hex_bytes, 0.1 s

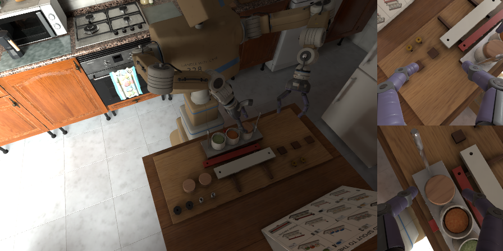R 211 825 574, 52 85 -9, -17 0 -99, 71, tips 0 -44 146, 0 43 146. L 390 756 574, -20 81 -56, -94 0 34, 70, tips 0 44 146, 0 -43 146. Base. Camera 963, -6 82 57, 100 7 0

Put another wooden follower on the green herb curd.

7B283F7388008008006EA800800800800800800800800800800800800724800800800800800800800800800
